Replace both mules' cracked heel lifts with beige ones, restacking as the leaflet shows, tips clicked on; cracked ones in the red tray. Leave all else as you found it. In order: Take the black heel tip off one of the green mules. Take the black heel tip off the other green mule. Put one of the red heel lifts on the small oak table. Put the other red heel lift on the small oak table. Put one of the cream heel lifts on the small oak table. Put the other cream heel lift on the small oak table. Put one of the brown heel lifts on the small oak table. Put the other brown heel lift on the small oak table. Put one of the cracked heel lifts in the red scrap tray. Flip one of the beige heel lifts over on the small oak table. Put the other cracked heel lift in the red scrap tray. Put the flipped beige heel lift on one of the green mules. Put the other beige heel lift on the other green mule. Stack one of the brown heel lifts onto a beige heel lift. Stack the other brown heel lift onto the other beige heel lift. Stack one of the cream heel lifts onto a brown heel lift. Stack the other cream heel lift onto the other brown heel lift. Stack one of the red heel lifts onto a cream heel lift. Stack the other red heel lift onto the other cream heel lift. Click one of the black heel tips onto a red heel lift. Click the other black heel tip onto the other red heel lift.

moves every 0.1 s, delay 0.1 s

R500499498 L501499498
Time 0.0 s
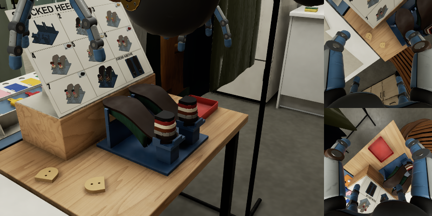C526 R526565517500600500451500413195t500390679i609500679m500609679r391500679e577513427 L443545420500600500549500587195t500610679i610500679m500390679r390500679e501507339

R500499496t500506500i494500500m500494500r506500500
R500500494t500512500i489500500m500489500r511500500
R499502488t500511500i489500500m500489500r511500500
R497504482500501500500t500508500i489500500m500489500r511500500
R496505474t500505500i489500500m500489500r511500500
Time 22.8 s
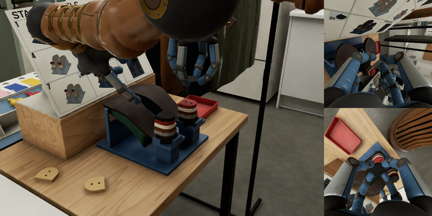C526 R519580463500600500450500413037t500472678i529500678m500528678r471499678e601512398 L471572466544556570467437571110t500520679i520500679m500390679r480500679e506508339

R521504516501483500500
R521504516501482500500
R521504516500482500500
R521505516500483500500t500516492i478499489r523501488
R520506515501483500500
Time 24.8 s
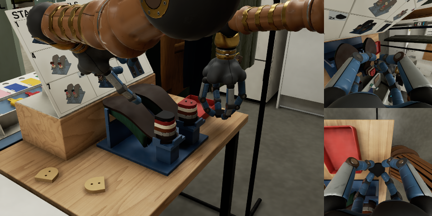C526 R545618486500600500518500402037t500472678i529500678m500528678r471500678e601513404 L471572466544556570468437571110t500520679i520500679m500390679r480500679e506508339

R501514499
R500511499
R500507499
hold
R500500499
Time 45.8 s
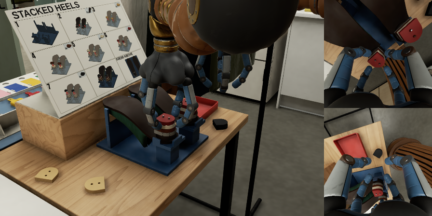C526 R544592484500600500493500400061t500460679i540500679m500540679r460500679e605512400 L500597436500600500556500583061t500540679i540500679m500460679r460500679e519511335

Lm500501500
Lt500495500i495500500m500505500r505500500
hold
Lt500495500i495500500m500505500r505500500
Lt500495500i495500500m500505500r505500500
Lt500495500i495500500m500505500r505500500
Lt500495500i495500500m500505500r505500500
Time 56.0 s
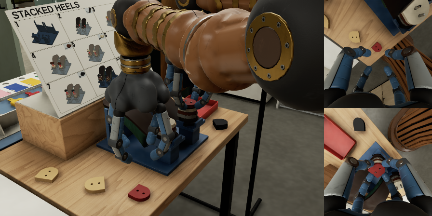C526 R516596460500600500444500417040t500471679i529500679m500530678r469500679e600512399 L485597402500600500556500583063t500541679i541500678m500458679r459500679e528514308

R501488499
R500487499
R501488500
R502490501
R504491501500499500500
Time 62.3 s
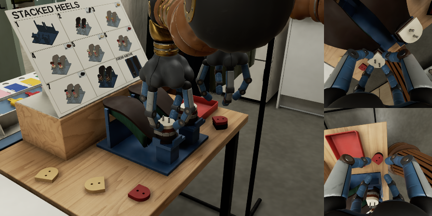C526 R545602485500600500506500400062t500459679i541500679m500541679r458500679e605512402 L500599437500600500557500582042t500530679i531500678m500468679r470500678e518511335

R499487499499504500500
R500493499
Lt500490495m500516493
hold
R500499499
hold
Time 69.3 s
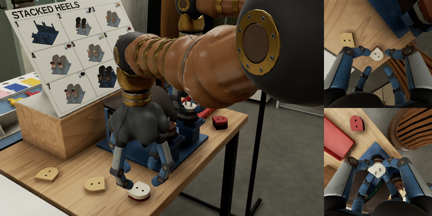C526 R516599460500600500444500417042t500469679i531500679m500531678r470500678e600512400 L485613402500600501557500582065t500542679i543500679m500458679r457500679e527514310

L501467501
L502472501
L501480501
L501487500
L500492500
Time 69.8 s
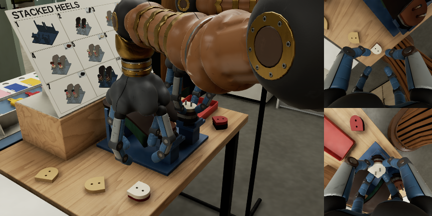C526 R516599460500600500444500417042t500469679i531500679m500531678r470500678e600512400 L485598402500600500557500582065t500542679i543500679m500458679r457500679e528514308

hold
hold
hold
R500496499
R500493499
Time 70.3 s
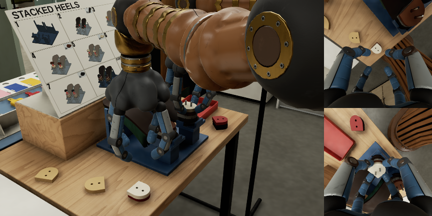C526 R516599460500600500444500417042t500469679i531500679m500531678r470500678e600512400 L485597403500600500557500582065t500542679i543500679m500458679r457500679e528514308

R501490499
R501488499
R500487499
R500487499
R501488499
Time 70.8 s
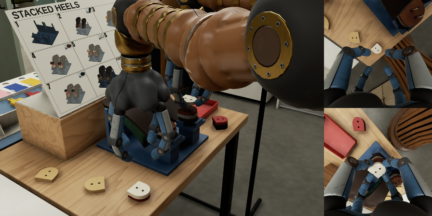C526 R516593460500600500444500417042t500469679i531500679m500531678r470500678e600512400 L485597403500600500557500582065t500542679i543500679m500458679r457500679e528514308

R501489499
R502490500
R504491502500499500500
R507493505500496500500
R512496509500491499500
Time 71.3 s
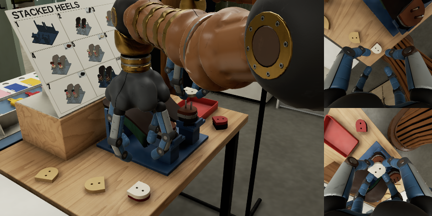C526 R517588461500600500445500417042t500469679i531500679m500531678r470500678e601512399 L485597403500600500557500582065t500542679i543500679m500458679r457500679e528514308

R518499514500487499500e501500497
R523500518500485500500
R525500520500484500500 L502499501
R526500521501484500500 L504497505
R526501521501483500500 L506495511
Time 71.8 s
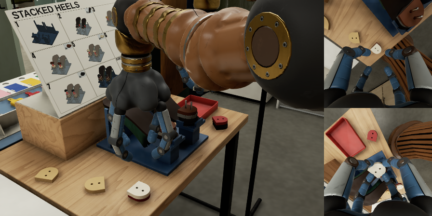C526 R528588471500600500469500405042t500469679i531500679m500531678r470500678e603512399 L486597403500600500557500582065t500542679i543500679m500458679r457500679e528514309

R525503519500483500500 L508494515
R522506517500484500500 L511492521
R519510515501484500500 L513490527
R517516513501487499500 L515489531
R514523510501490499500 L517488533
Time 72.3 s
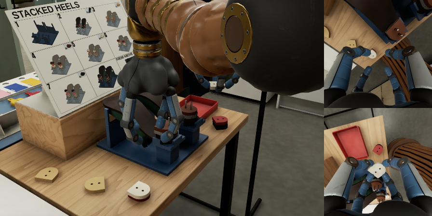C526 R540592481500600500501500400042t500469679i531500679m500531678r470500678e605511400 L491593415500600500557500582065t500542679i543500679m500458679r457500679e525514316

R511529507501492500500 L516488533
R508533504500493500500 L516489531
R505531502500494500500 L513492525
R503525502501495501500 L510497519
R502518500501496501500t500510495i487498494r512500495 L506504513e499497515
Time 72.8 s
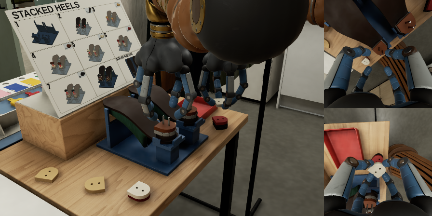C526 R545609485501600499515499401042t500469679i531500679m500531678r470500678e603512403 L499588433500600499557501582065t500542679i543500679m500458679r457500679e519512329

R501513499501498500500 L503509509
R501509499501499500500 L503512504
R501507499 L501513500
R501507498 L500513499
R500507499 L500513499
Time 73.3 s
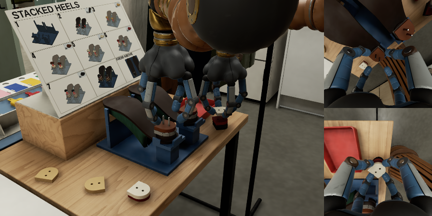C526 R546616486500600500518500402042t500470679i531500678m500531678r470501678e602512404 L500594436500600500557500582065t500542679i543500679m500458679r457500679e519511335

R500507499 L501513498
R501507498 L501513498
R501507498 L500511499
R501505499 L500507499
R500502499i487500494 L501503498
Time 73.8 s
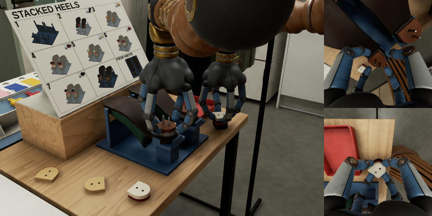C526 R546620486500600500518500402042t500470679i531500678m500531678r470501678e601513405 L500601437500600500557500582065t500542679i543500679m500458679r457500679e518511336

hold
hold
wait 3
Rt500507497i490500496m500490496r509499497 Lt500498500i496500499m500502500r502500500
Rt500502499i497500499m500497499r503500499 Lt500495500i494500499m500504500r505500500
Rt500499500i501500500m500501500r499500500 Li494500500
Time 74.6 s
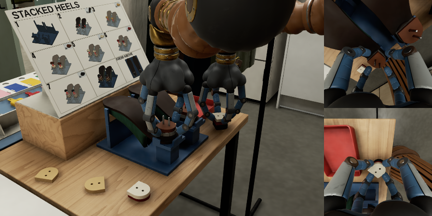C526 R545621486500600500518500402042t500469679i531500678m500531679r469500679e601513406 L500602436500600500557500582063t500541679i541500679m500459679r458500679e518511336

Rt500499500i501500500m500501500 Lt500495500i496500500m500504500r505500500
Rt500498500i502500500m500502500r498500500 Lt500495500i496500500m500504500r505500500
Rt500498500i502500500m500502500r498500500 Lt500495500i495500500m500504500r505500500
Rt500495500i505500500m500505500r495500500 Lt500495500i495500500m500504500r505500500
Rt500492500i508500500m500508500r491500500 Lt500495500i495500500m500504500r505500500
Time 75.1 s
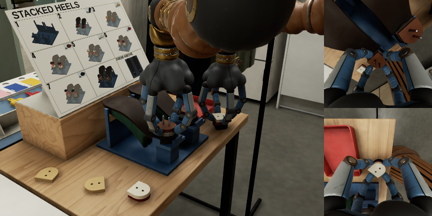C526 R545621486500600500518500402048t500466679i534500679m500534679r467500679e601513406 L500602436500600500557500582049t500533679i533500679m500465679r466500679e518511336

Rt500493500i507500500m500507500 Lt500501500i498500500m500504500r505500500
Ri505500500 Lt500498499i496500499m500503499r503500499
Lt500494497i491500496m500508496r508500496
Rm500501500 Lt500490496i486500494m500512495r512500494
Lt500490496i486500494m500512495r513500494
Li487500494
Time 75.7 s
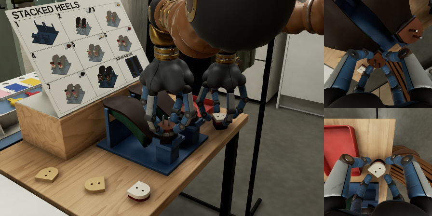C526 R545621486500600500518500402064t500458679i542500679m500542679r458500679e601513406 L500602436500600500557500582044t500531679i531500679m500467678r469500678e518511336

hold
R501496498 Lm500512495
R501493498
R501487499
R501482499
R500478498500501500500
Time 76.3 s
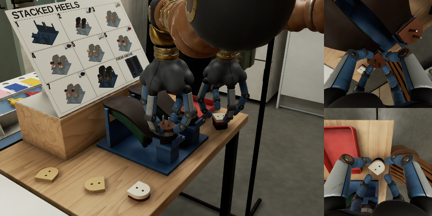C526 R546617486500600500518500402064t500458679i542500679m500542679r458500679e602512405 L500602436500600500557500582044t500531679i531500679m500467678r469500678e518511336

R499475498500504500500
R499472498500507500500
R500471498500508500500
R499475498500508500500e497500495
R499480499499507500500
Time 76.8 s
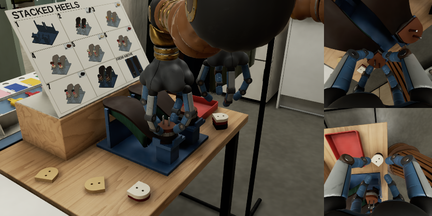C526 R545602485500600501508501400064t500458679i542500679m500542679r458500679e605512402 L500602436500600500557500582044t500531679i531500679m500467678r469500678e518511336

R499485499499505500500
R499491499
R500496499500501499500
hold
hold
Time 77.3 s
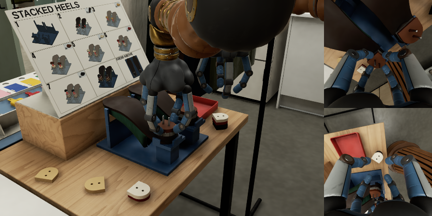C526 R545597485500600500501500400064t500458679i542500679m500542679r458500679e604512401 L500602437500600500557500582044t500531679i531500679m500467678r469500678e518511336

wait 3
L500499498
hold
hold
L500496498
L500492498
L500489499
L500488499
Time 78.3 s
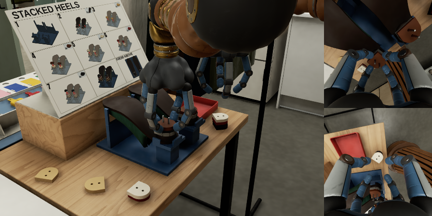C526 R545597485500600500501500400064t500458679i542500679m500542679r458500679e604512401 L500600436500600500557500582044t500531679i531500679m500467678r469500678e518511335

L500487498
L500487499
L501487499
L501487499
L500488498
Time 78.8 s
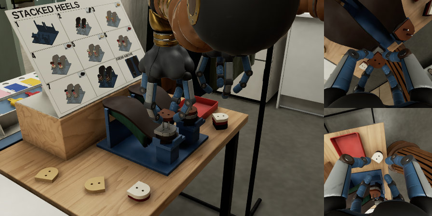C526 R545597485501600500501500400064t500458679i542500679m500542679r458500679e604512401 L500593436500600500557500582044t500531679i531500679m500467678r469500678e519511334

L500488498
L499490496
L498492493
L494495486
L491498478
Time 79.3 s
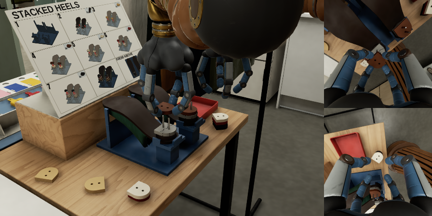C526 R545597485500600500501500400064t500458679i542500679m500542679r458500679e604512401 L499587434500600500557500582044t500531679i531500679m500467678r469500678e519511332

L488500469
L485500463
R498498496500502500500 L483501460
R495497494500504500500 L482503459
R491495490501507500500 L485510463
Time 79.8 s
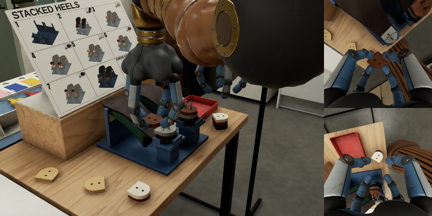C526 R544597484500600500499500400064t500458679i542500679m500542679r458500679e604512401 L491588416500600501557499582044t500531679i531500679m500467678r469500678e523514318

R486493486501510500500 L488517470
R480491482500513500500 L491525477
R476491480500515501500 L493532484
R475490478500517501500 L496536490i487501494m501512495r512500495
R475489477499517500500 L498537493
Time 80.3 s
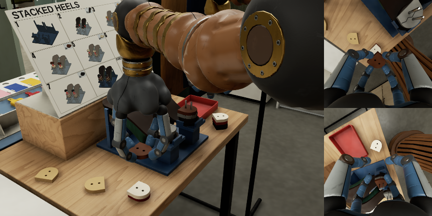C526 R534592476500600501476501403064t500458679i542500679m500542679r458500679e604512399 L486601403500600500557500582044t500531679i531500679m500467678r469500678e527514309

R474488477499517500500 L499532495
R474489477500517500500 L500525496
R477492479500515500500 L500518497
R481495482500512501500 L500512497
R486502485499507501500 L500509499
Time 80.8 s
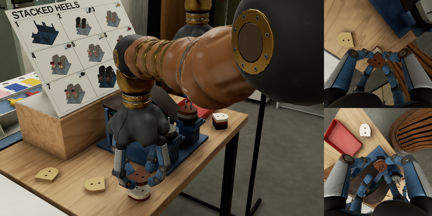C526 R520587464500600501447501415064t500458679i542500679m500542679r458500679e602512399 L485616401500600500557500582044t500531679i531500679m501467678r469500678e526514311

R491510489 L500508499
R496514494 L500507500
R499514497 L501508499
R501514498 L501507499
R501514499 L500506499
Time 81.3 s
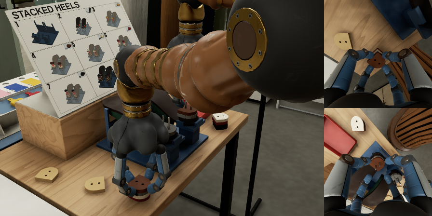C526 R516594460500600500443500418064t500458679i542500679m500542679r458500679e600512399 L485621401500600500557500582044t500531679i531500679m501467678r469500678e525514312

R501514499
R500513500 L501500499
R501511499
R501507499
R501503499
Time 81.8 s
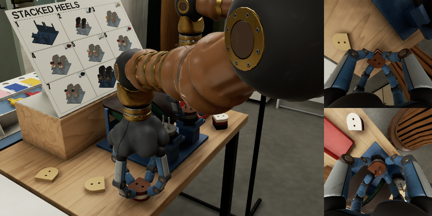C526 R516601460500600500443500418064t500458679i542500679m500542679r458500679e600512400 L485622401500600500557500582044t500531679i531500679m501467678r469500678e525514313

hold
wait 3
Rt500505500i495500500m500495500r505500500 Lt500496498i493500497m500506497r506500497
R501500499 Lt500501500i499500500m500501500r501500500
Rt500505500i495500500m500495500r505500500 Li501500500m500499500r499500500
Rt500505500i495500500m500495500r505500500 Lt500501500i501500500m500498500r498500500
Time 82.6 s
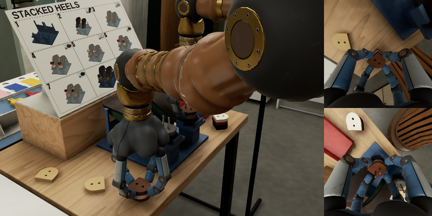C526 R516602460500600500443500418057t500462679i539500679m500539679r461500679e600512400 L485622401500600500557500582046t500532679i532500679m501466678r468500679e525514313

Rt500505500i495500500m500495500r505500500 Lt500502500i502500500m500498500r498500500
Rt500505500i495500500m500495500r505500500 Lt500503500i502500500m500497500r497500500
Rt500500499i495500500m500495500r505500500 Lt500508500i509500500m500492500r492500500
Rt500499500i499500500m500499500r505500500 Lt500509500i509500500m500492500r491500500
Rt500503499i498500499m500497499r502500499 Lm500495500
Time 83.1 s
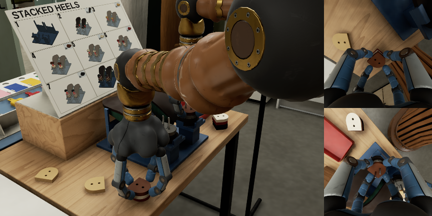C526 R516602460500600500443500418047t500467679i533500679m500533680r468500679e600512400 L485622401500600500557500582055t500537679i536500679m501462679r464500679e525514313

Rt500507498i493500497m500493497r506500497
Rt500510496i487500494m500487494r511500494
Rt500511495i485500493m500485493r514500493
Rt500510496r513500494
Ri486500494
